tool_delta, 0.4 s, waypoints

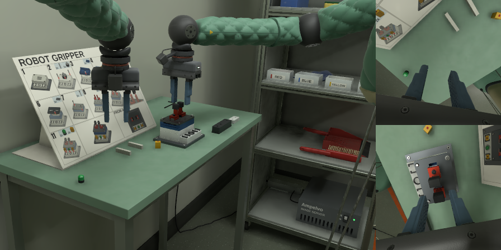R -10 301 1148, 0 100 0, -87 0 49, 36. L -166 290 912, 0 100 0, 99 0 15, 35. Base. Camera 1224, 1 32 95, 100 -4 0

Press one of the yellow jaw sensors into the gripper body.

R473518473500500511500 L542540487 B500500500
